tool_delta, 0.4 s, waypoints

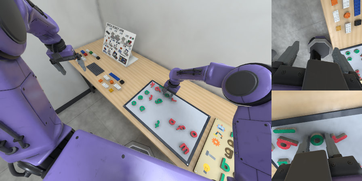R 245 584 383, 0 100 0, 76 0 -65, 45. L -337 335 381, 0 100 0, 96 0 29, 94. Base. Camera 603, 0 81 59, 100 0 0

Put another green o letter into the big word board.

R500500493500500500488 L500500500 B500500500
